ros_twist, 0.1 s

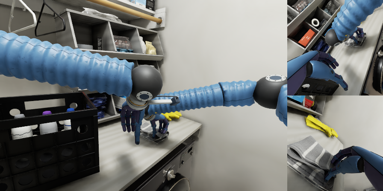R 754 96 37, 15 -15 -98, 69 -69 21, 41, tips 15 14 144, 23 70 142, 6 70 142, -10 70 138. L 489 205 173, 8 3 -100, -93 -37 -9, 58, tips 15 -5 144, 23 -77 142, 6 -78 142, -11 -78 137. Camera 26 175 432, 97 1 -24, 2 -100 5

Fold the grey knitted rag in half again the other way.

right_twist: {linear: {x: 0.000, y: -0.008, z: -0.008}, angular: {x: 0.20, y: 0.13, z: 0.03}}
right_gripper: {position: 0.042}
right_thumb: {thumb_x: 0.003, thumb_y: -0.016, thumb_z: -0.007}
right_index: {index_x: 0.000, index_y: 0.000, index_z: 0.000}
right_middle: {middle_x: 0.000, middle_y: 0.000, middle_z: 0.000}
right_ring: {ring_x: 0.000, ring_y: 0.000, ring_z: 0.000}
left_twist: {linear: {x: 0.000, y: -0.001, z: 0.000}, angular: {x: 0.00, y: 0.00, z: 0.00}}
left_gripper: {position: 0.058}
left_thumb: {thumb_x: 0.000, thumb_y: 0.000, thumb_z: 0.000}
left_index: {index_x: 0.000, index_y: 0.000, index_z: 0.000}
left_middle: {middle_x: 0.000, middle_y: 0.000, middle_z: 0.000}
left_ring: {ring_x: 0.000, ring_y: 0.000, ring_z: 0.000}
